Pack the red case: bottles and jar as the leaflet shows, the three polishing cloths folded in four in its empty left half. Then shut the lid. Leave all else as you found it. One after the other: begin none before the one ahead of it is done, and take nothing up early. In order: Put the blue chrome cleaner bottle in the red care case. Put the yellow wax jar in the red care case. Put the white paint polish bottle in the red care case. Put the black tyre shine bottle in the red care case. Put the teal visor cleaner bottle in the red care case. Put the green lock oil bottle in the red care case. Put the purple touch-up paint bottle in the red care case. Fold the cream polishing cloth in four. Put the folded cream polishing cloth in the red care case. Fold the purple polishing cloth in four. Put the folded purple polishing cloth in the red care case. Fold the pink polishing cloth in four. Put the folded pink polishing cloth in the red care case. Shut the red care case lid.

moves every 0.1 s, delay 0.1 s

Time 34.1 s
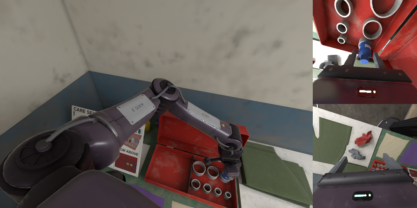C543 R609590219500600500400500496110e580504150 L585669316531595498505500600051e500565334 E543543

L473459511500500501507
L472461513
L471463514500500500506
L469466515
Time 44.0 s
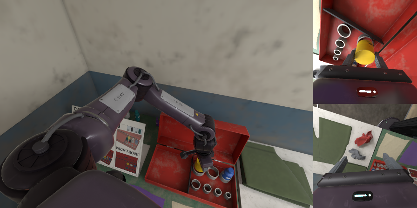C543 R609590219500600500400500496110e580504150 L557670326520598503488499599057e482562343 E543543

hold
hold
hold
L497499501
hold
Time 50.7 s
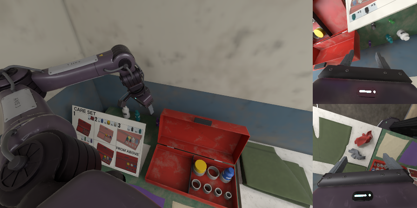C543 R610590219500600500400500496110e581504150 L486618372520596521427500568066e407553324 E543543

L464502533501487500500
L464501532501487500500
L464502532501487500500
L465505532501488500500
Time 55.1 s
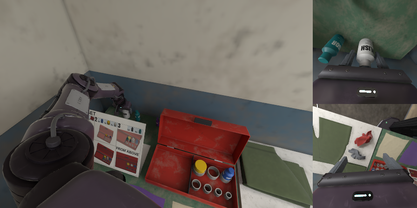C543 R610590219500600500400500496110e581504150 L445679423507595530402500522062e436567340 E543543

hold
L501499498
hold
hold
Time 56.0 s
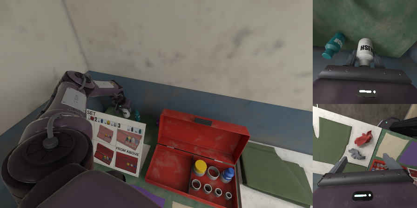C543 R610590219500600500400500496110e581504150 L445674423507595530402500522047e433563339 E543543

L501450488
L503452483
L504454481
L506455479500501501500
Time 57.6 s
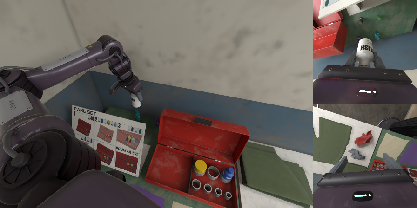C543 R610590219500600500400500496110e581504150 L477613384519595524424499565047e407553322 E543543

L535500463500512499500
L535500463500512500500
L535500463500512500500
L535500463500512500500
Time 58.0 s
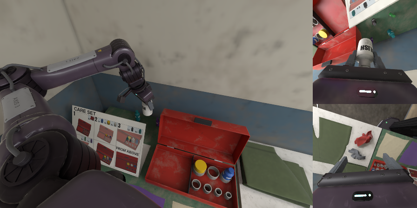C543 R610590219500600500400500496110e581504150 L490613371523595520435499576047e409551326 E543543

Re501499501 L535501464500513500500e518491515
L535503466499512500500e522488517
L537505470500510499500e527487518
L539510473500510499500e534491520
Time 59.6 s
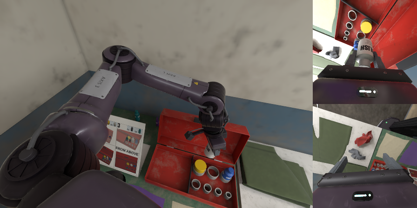C543 R609590219500600500400500496110e580504150 L563633325530595503492500600047e474547346 E543543

L515537492
L509543496e518522494
L505546498e514522494
L504545499e513523493
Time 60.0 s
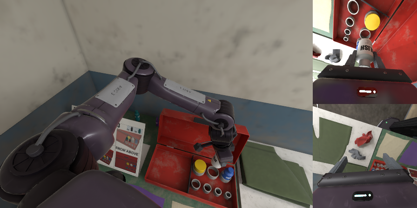C543 R609590219500600500400500496110e580504150 L571650321530595501497500600047e485556343 E543543

L503537499e511521493
L502526499e509515494
L499512500
L497503500
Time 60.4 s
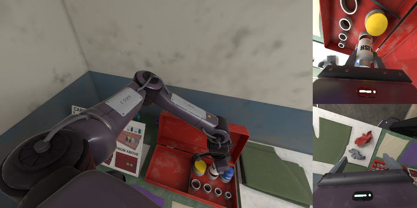C543 R609590219500600500400500496110e580504150 L574666320530595501496500600047e490564340 E543543

hold
hold
hold
hold
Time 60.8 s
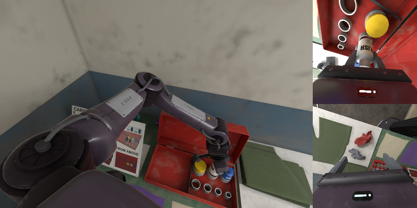C543 R609590219500600500400500496110e580504150 L574668320530595501496500600047e490565340 E543543

hold
hold
L498499501
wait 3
L498500500
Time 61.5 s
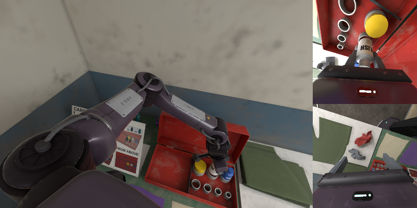C543 R609590219500600500400500496110e580504150 L574668321530595501496500600047e490565340 E543543

L498502500
L498504500500500499500
L498504500
L498504501
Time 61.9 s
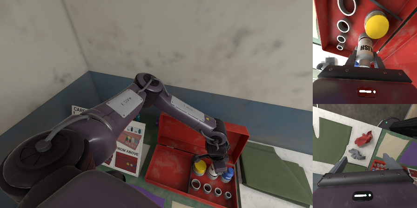C543 R609590219500600500400500496110e580504150 L573669321531595501496500600047e490566340 E543543

L499504500
L499504499
L498504500
L498504500
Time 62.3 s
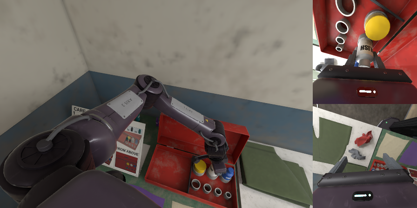C543 R609590219500600500400500496110e580504150 L573671321531595501496500600047e490567339 E543543

L498504501
L498504500
L498505500
L498505500
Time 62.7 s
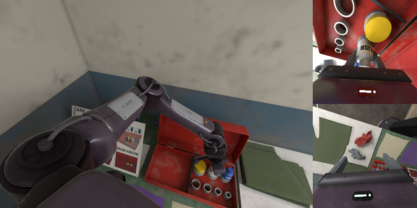C543 R609590219500600500400500496110e580504150 L573674321531595501496500600047e490569339 E543543

L498504500
L498504500
L498504501
L498504501
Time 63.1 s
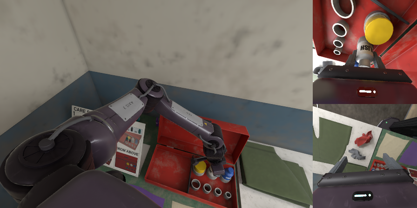C543 R609590219500600500400500496110e580504150 L573676321531595501496500600047e490570339 E543543

L498504500
L498503500
L498501500
hold
hold
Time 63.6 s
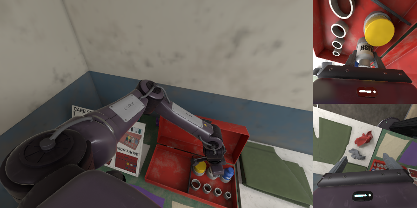C543 R609590219500600500400500496110e580504150 L574678321531595501496500600047e491571338 E543543

L499499500
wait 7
L499499500500500500514
L499499500500500500510
hold
hold
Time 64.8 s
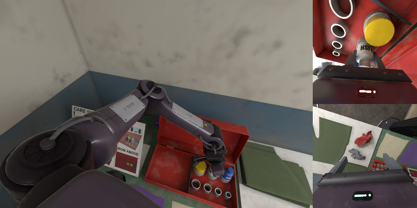C543 R609590219500600500400500496110e580504150 L574678321531595501496500600047e491571338 E543543

hold
hold
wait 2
L494491500
L490481500
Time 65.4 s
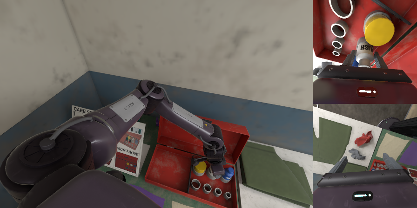C543 R609590219500600500400500496110e580504150 L574678321531595501496500600057e491571338 E543543

L487469501
L484460501
L481457504500502501500e480474511
L479458507500503502500e481472509
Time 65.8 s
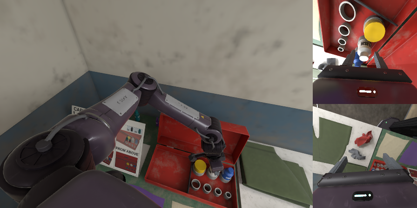C543 R609590219500600500400500496110e580504150 L569665321531595501496500600057e484565342 E543543

L478459509500503502500
L476461510499504502500
L473464512500504502500
L470468515500504502500
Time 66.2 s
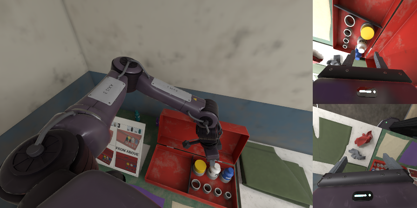C543 R609590219500600500400500496110e580504150 L559647325529596500501500600057e473554346 E543543

L466475518500504502500
L462479520500504502500e464487499
L461481521500504502500e462488497
L461482521500504502505
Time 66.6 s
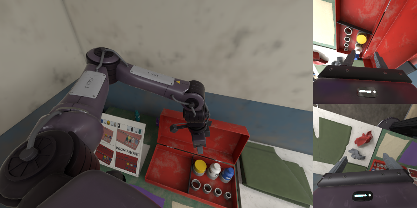C543 R609590219500600500400500496110e580504150 L545635332526596498507500600057e457547347 E543543

L461483521500505502500
L462482521500505502500
L462482521500504502500
L461482522500504502497
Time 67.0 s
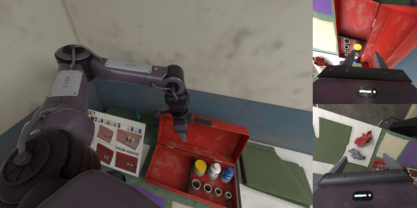C543 R609590219500600500400500496110e580504150 L529628342524597497515500599062e440545343 E543543

L461482522500504502500
L462483522500504502500
L464487524501504502508
L466493528501504502500
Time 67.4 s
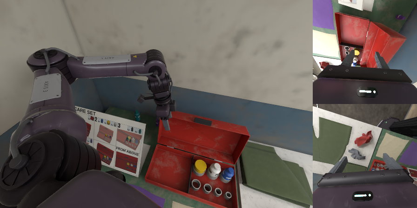C543 R610590219500600500400500496110e581504150 L512620352521598495521500598059e426546338 E543543

L468498532500504502500
L470502535500504502500
L470503536501504501500e499499498
L470503535501504501500e501498500
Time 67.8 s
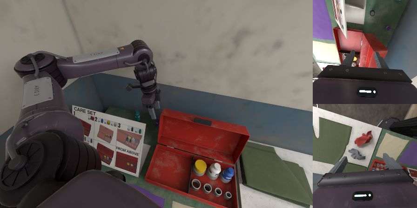C543 R610590219500600500400500496110e581504150 L498619366519598494527501596060e421548335 E543543

L471503535501504501500e504497502
L472506533501504502505
L477514526
L482526516501501501500
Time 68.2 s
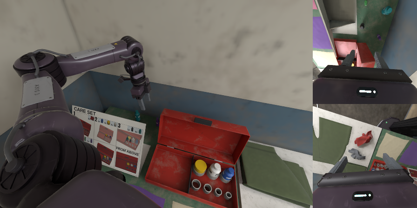C543 R610590219500600500400500496110e581504150 L485621382517598493533501594060e421547335 E543543

L486536509
L489543504501500500497
L491545501
L492544500
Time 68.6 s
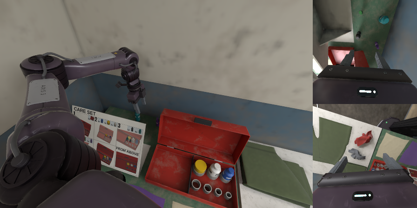C543 R610590219500600500400500496110e581504150 L479633387516598493534501594065e422549335 E543543

L494544495
L497541490
L499533488
L500524488e504501503
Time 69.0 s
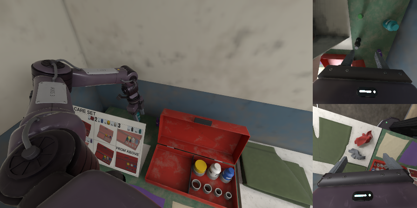C543 R610590219500600500400500496110e581504150 L476656386516598494534500594062e424553336 E543543

L501518490e505501503
L501515492
L500517492
L501516493500500500503
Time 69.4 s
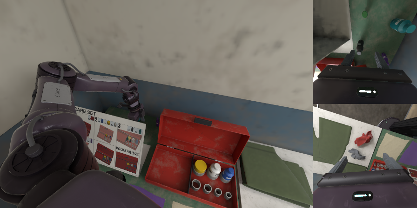C543 R610590219500600500400500496110e581504150 L476666382516599494534500594062e425555337 E543543

L501516493
L501516493500500500497
L501516493
L501516493500500500491
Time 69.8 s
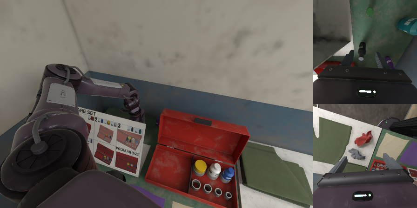C543 R610590219500600500400500496110e581504150 L476673379516599494534500594065e428557338 E543543

L501517493
L502516495
L501509497
hold
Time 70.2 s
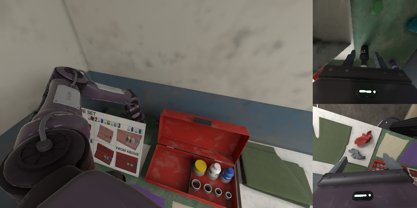C543 R610590219500600500400500496110e581504150 L477681377516599493534501594056e431560339 E543543

hold
hold
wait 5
L501499498
hold
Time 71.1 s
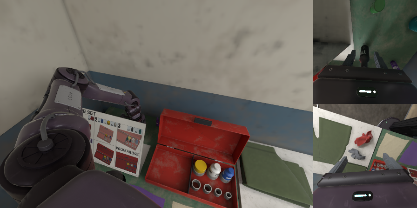C543 R610590219500600500400500496110e581504150 L477682377516599494534501594056e431561339 E543543

hold
hold
L499499499501500500460
L499499499501500500460
L500499499500500500460
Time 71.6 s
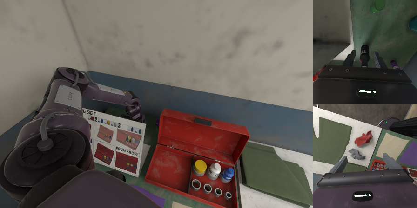C543 R610590219500600500400500496110e581504150 L477682376516599494534500594056e430561339 E543543

hold
L500499499500500500466
hold
hold
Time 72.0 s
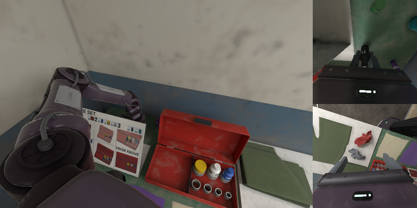C543 R610590219500600500400500496110e581504150 L477682376516599494534500594026e431561339 E543543

hold
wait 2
L500489501
L501477505500500499500
L502465512
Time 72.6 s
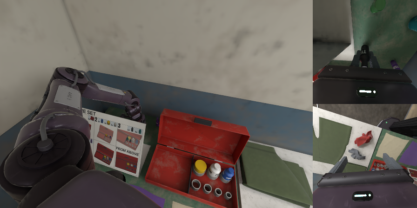C543 R610590219500600500400500496110e581504150 L477680377516599494534500594026e430560339 E543543

L501458516
L502454517
L502453515e498486499
L503451510
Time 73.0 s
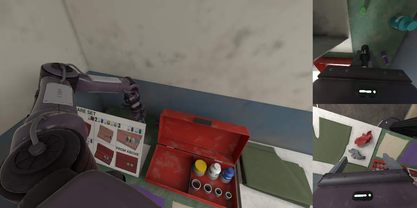C543 R610590219500600500400500496110e581504150 L478663383517598494534500594026e426555338 E543543

L503450505
L505451500
L508452496
L512455489
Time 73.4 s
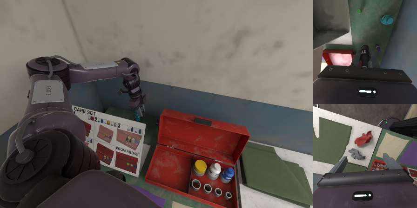C543 R610590219500600500400500496110e581504150 L480642387517598494534500594026e423550336 E543543

L516457483
L516463482
L515467483e504491501
L516472481e502486500
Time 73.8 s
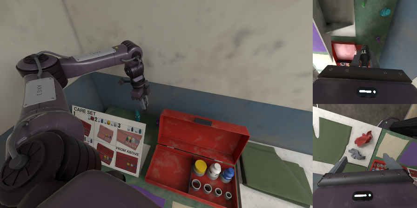C543 R610590219500600500400500496110e581504150 L486623381517598494534500594026e421548335 E543543

L519479474500499500500e503487500
L522487466500497500500e502493500
L524496460500496500500e503498501
L525502457500496500500e504498502
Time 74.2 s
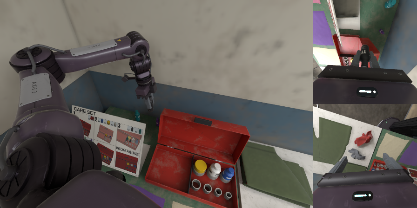C543 R610590219500600500400500496110e581504150 L494614370517598495532500595026e421543334 E543543

L525504456499495500500e507497504
L526504458499495499500e510494505
L527507460500496499500e515492507
L529510462500497500500e522492511
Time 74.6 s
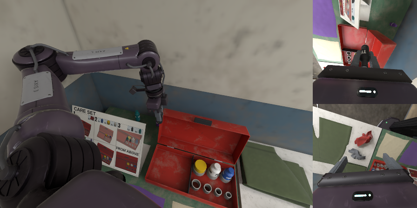C543 R610590219500600500400500496110e581504150 L506615352517598496525500597026e424542336 E543543

L532514464499498500500
L534517467500498499500
L534518469500498499500
L533518469
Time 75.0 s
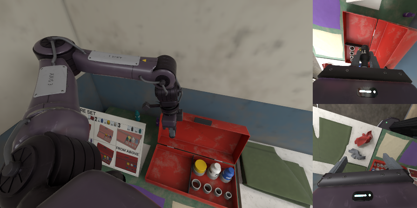C543 R610590219500600500400500496110e580504150 L520622337517599497521500598026e436538341 E543543

L533519469500498499500e548498509
L534518470500498499500e548499507
L533518469500498499500e549504504
L533518469e551506500
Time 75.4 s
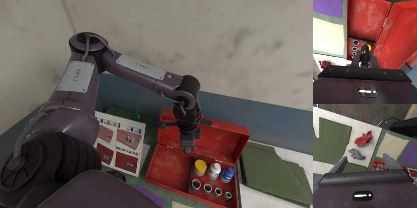C543 R609590219500600500400500496110e580504150 L535630323517599497518500598026e456538345 E543543

L533519469500498500500
L533519471
L531520472500499499500
L526525476500499499500
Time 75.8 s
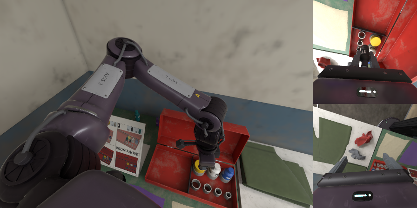C543 R609590219500600500400500496110e580504150 L550639310517599498515500599026e478542344 E543543

L517535485e530522491
L509543493e522524493
L505547497e516526493
L503544499e511527494
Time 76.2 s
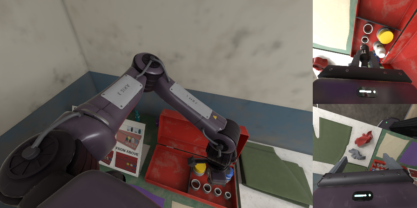C543 R609590219500600500400500496110e580504151 L559655302517599498514500599026e492551340 E543543

L502534500e509520494
L501522500
L500510500
hold
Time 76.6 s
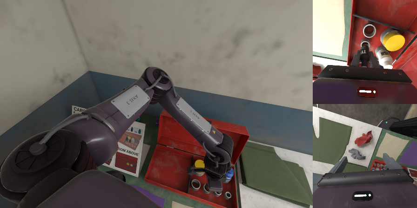C543 R609590219500600500400500496110e580504150 L561670302517598498514500599026e497560337 E543543

hold
hold
hold
hold
